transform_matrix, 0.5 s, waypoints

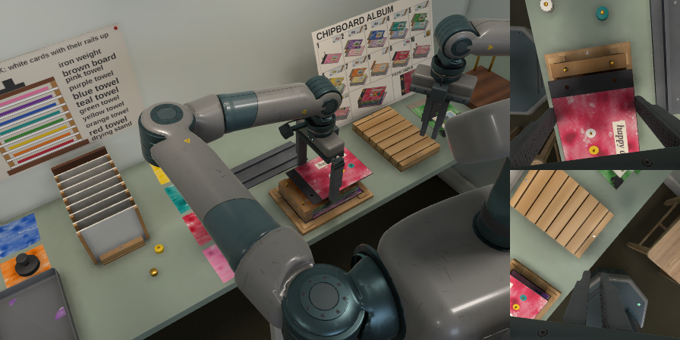R 492 -252 166, 0 1 -100, -74 -67 0, 16. L 529 27 79, 0 0 -100, 98 19 0, 125. Camera -182 380 966, 66 -18 -73, -33 -94 -7
right matrix: 0.670 -0.742 -0.005 0.492 -0.742 -0.670 0.007 -0.252 -0.008 -0.001 -1.000 0.166; gripper: 0.016
left matrix: -0.194 0.981 0.004 0.529 0.981 0.194 0.001 0.027 0.001 0.004 -1.000 0.079; gripper: 0.125

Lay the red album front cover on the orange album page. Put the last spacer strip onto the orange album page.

right matrix: 0.668 -0.744 -0.006 0.491 -0.744 -0.668 0.007 -0.252 -0.009 0.000 -1.000 0.166
left matrix: -0.193 0.981 0.004 0.524 0.981 0.193 0.001 0.052 0.000 0.004 -1.000 0.078; gripper: 0.119
